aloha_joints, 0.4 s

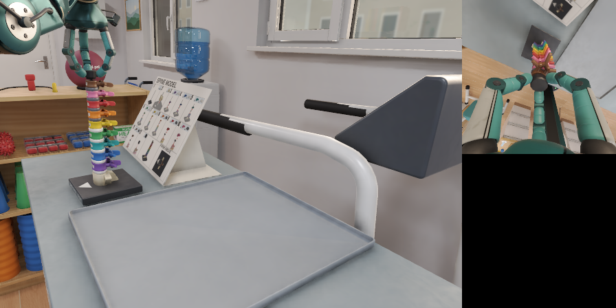R joints -42 44 87 28 -100 147, 443 391 1172, 0 0 -100, -4 -100 0, 27, tips 0 -22 152, 20 11 153, -18 11 153. Torso joints 844. Base. Camera 272 -439 1231, 55 77 -31, 82 -57 4
[-0.725, 0.768, 1.519, 0.492, -1.739, 2.562, 0.18, 0.000, -0.022, 0.152, 0.020, 0.011, 0.153, -0.018, 0.011, 0.153, 0.844, 0.000, 0.000, 0.000]

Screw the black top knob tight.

[-0.756, 0.742, 1.580, 0.329, -1.691, 2.764, 0.09, 0.000, -0.019, 0.151, 0.016, 0.008, 0.151, -0.014, 0.009, 0.151, 0.844, 0.000, 0.000, 0.000]
